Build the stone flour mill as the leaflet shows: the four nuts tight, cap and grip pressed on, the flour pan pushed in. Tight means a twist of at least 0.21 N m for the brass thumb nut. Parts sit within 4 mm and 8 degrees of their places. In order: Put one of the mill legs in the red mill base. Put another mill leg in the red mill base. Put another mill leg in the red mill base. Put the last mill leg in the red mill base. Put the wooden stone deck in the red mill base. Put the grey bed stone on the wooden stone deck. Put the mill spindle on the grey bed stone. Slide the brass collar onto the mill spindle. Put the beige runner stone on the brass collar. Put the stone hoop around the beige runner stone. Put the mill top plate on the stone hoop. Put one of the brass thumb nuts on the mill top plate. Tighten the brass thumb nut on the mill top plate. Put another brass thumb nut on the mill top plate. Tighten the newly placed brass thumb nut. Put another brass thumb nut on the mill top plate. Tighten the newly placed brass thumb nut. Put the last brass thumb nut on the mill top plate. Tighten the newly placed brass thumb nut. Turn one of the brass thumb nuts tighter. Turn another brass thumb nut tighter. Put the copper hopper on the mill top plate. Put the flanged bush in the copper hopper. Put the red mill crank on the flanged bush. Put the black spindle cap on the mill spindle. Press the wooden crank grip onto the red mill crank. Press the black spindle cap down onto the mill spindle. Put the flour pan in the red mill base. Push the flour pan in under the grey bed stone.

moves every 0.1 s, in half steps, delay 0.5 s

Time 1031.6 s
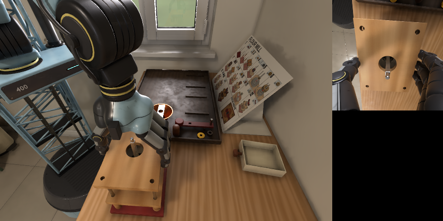C540 R473579309499600501600501494134t500420677i530578679m500578680r470577678e399435355

R497504500
R497504500
R500504500
R500506500
R500506500
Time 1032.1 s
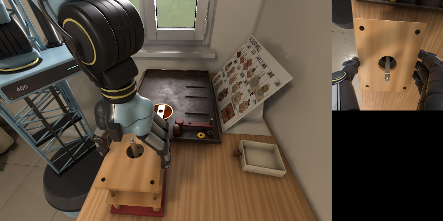C540 R473580309499600501600501494134t500420677i530578679m500578680r470577678e399436354

R498508501
R500508500
R500498500
hold
hold
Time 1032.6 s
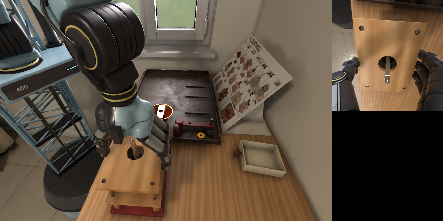C540 R473582309499600501600501494134t500420677i530578679m500578680r470577678e400436354

hold
hold
hold
hold
R498500501
R498504501
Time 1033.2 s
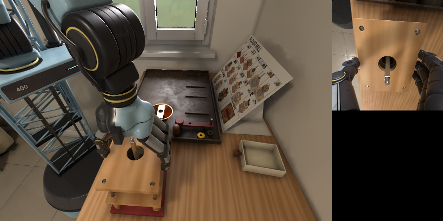C540 R473582309499600501600501494134t500420677i530577679m500577680r470577678e400436354

R498506501
R500506500
R500504500
R500504500
R500506500
hold
R500504500
R500502500
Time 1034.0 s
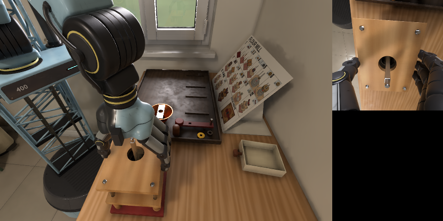C540 R473583309499600501600501494134t500420677i530578679m500577680r470577678e400437353

R499504498
hold
R499504498
hold
R500498500500500500500
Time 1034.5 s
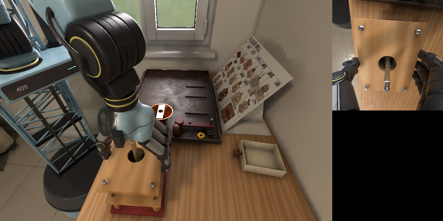C540 R473585309499600501600501494134t500420677i530577679m500577680r470577678e401437353

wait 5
R500500500t500528503m500488502
Rt500519503i500490502m500491502r500488503
Rt500508503i500506499m500499501r500507500
Rt500496502i500530491m500508500r500528493
Rt500491500i500538485m500510499r500541483
Ri500533484m500510498r500537480
Rm500506499r500520487
Rt500495498i500512490r500511491
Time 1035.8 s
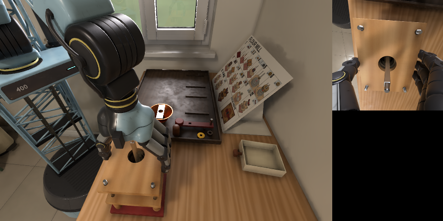C540 R473585309499600501600501494135t500420677i530578679m500578680r470577678e401437353

Rt500496499m500501500
hold
R499494498
R497484500
R499468498
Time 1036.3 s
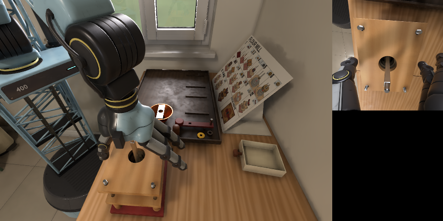C540 R473585309499600501600501494152t500411677i530618663m500590678r470621660e401438353

R499452498
R500438497
R500430500
R500428500
R498434501
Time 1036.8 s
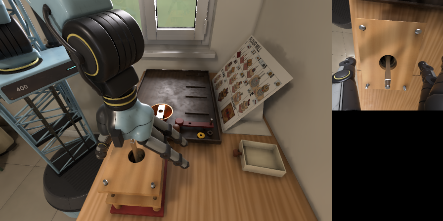C540 R473583309499600501600501494152t500407676i530624657m500591678r470625657e400437353

R501450502
R501466502
R501484502
hold
hold
